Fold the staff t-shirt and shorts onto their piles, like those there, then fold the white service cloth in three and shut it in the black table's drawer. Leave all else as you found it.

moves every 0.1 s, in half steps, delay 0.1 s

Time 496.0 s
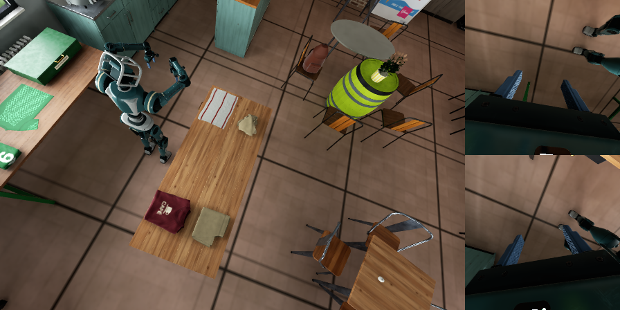C568 R417916611499600498527498404079e450846543 L354916644499600499464499407080e288848610

hold
hold
hold
hold
B502500500
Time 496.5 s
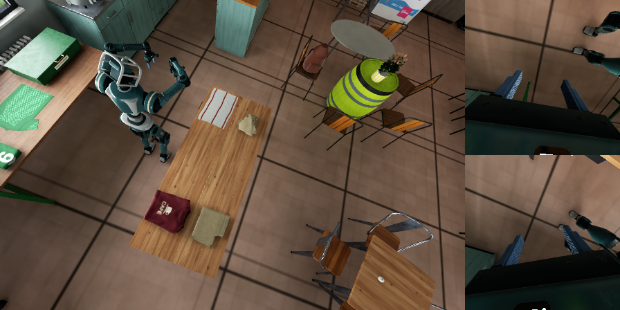C568 R417916610499600498527499404079e450846543 L354916644499600500464499407080e288848610

B506500500
B512500500
B517500500
B523500500
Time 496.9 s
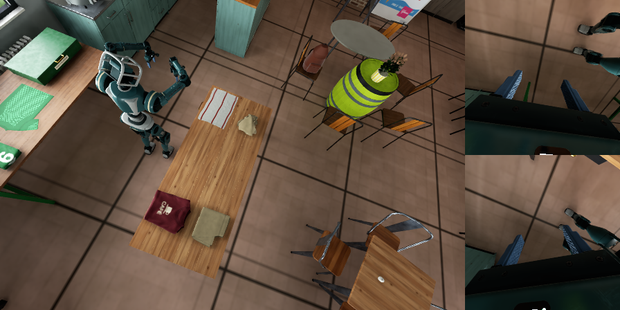C568 R418916612499600498527499404079e450846545 L355916646500600500464500407080e289848612

B528499500
B534499499
B539500499
B543500500
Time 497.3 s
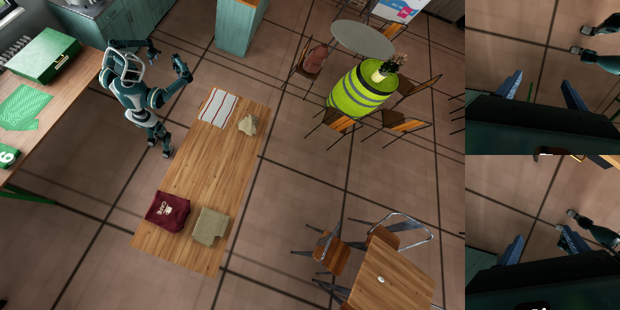C568 R423916623499600498527499404079e455846556 L360916657500600500464499407080e294848623

B548499500
B552499500
B556500499
B559500499
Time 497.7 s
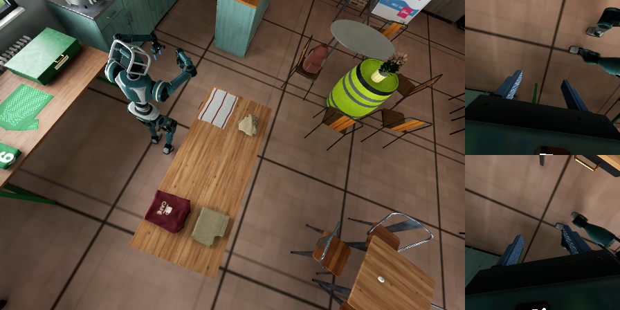C568 R431916642499600498527499404079e463846575 L368916676500600500463499407080e302848643

B562499499
B565499500
B568499500
B570499499
